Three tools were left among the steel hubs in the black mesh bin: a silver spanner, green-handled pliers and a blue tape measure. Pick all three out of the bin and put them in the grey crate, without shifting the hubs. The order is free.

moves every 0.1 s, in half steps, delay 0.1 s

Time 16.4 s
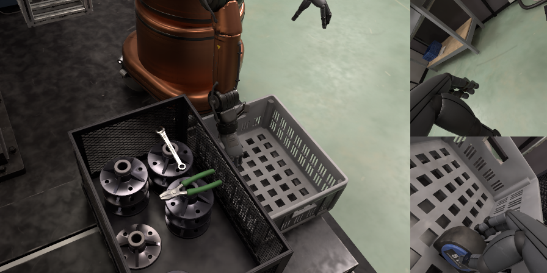C551 R537765443496599511540512409025t513517605i519556606m505556605r491537547e515649486 L594693531500600500404500528081t513510603i518411604m503411605r489410602e563574550

hold
hold
Rt501530490i499485495m500486494
Rt500511498i500495499m500495498
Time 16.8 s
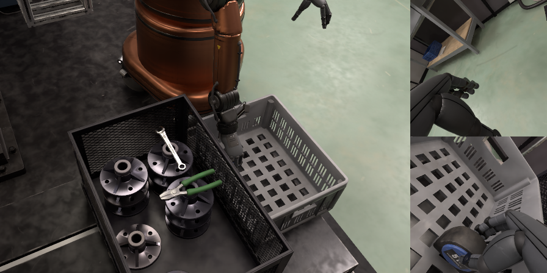C551 R537765443496599511540512409025t513517605i519556605m504556605r491537547e515649486 L594693531500600500404500528081t513510603i518411604m503411605r489410602e563574550

Rt500499500i500501500m500501500
Rt500497500i499503500m500503500
Rt500496500i499505500m500505500
Rt500492499i500512499m500512499r500498503
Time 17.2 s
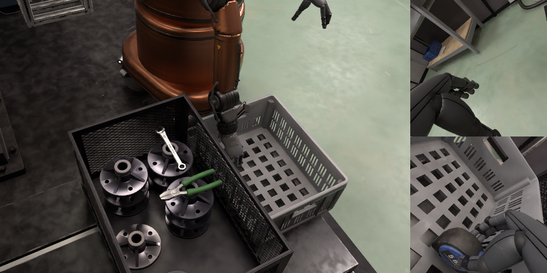C551 R537765443496599511540512409032t513514605i519559606m504559605r491537547e515649486 L594693531500600500404500528081t513510603i518411604m503411605r489410602e563574550

Rt500495500i501509500m501509500r500498505
R502510496t500498500r500498506
Rt500504500i501499500m501499500r500499506
R502496496t500507500i501495500m500495500
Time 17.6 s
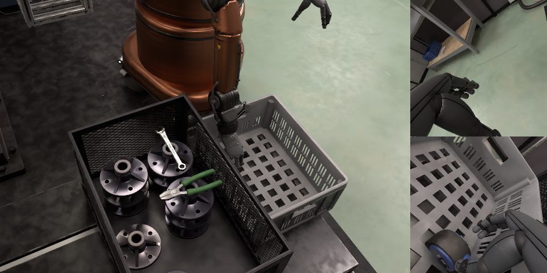C551 R537765443496599511540512409046t513509605i519568606m505568605r492534553e515648486 L594693531500600500404500528081t513510603i518411604m503411605r489410602e563574550

R500470496
R500440496504506500500t499505500i500495500m500495500
R498420496512516497500t500504500m500498500
R498408498518522495500t501516497i499492499m500493498r500500498
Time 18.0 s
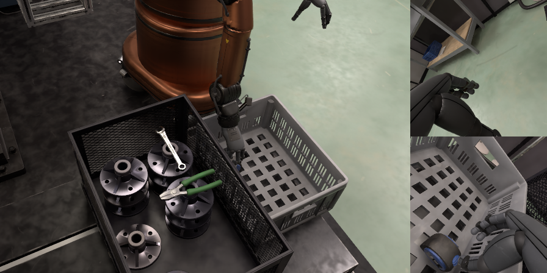C551 R537754443496599513537513408033t513516605i520562605m505562605r492534556e523637478 L594693531500600500404500528081t513510603i518411604m503411605r489410602e563574550

R500404498522526492500t500506499i499496499m500496499r500500499
R496408498524528492500t499498500i500501500m500500501r500500501
R490416499526530492500t499493501m500503501r500500501
R482422497526530492500
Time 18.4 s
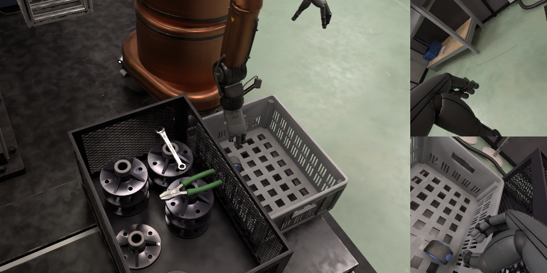C551 R537733443506596527519525405024t513522604i519559605m505559605r492534555e525613463 L594693531500600500404500528081t513510603i518411604m503411605r489410602e563574550

R474428494524530492500
R465436492524530492500
R457444491524530492500
R449452490524528492500
